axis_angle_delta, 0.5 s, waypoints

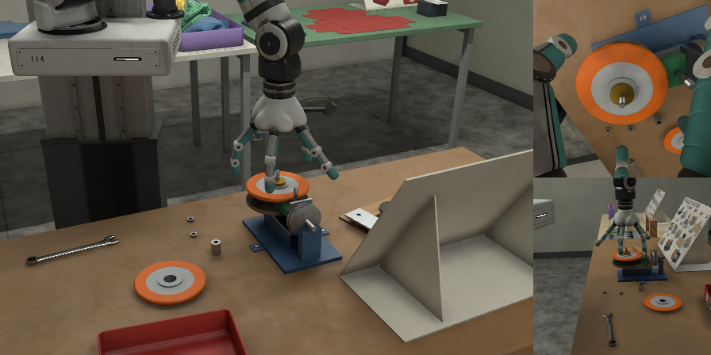R 332 438 133, 0 0 -100, 65 -76 0, 146, tips 0 -81 147, 112 -37 130, 47 65 147, -48 65 147, -111 -36 131. Camera 1439 381 664, -89 3 -45, 3 100 1

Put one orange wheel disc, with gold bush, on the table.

position: -0.1 -0.1 -3.6; gripper: 14.6; thumb: 0.0 -0.1 0.0; index: 0.1 0.0 -0.1; middle: 0.0 0.0 0.0; ring: 0.0 0.0 0.0; little: -0.3 -0.1 -0.3
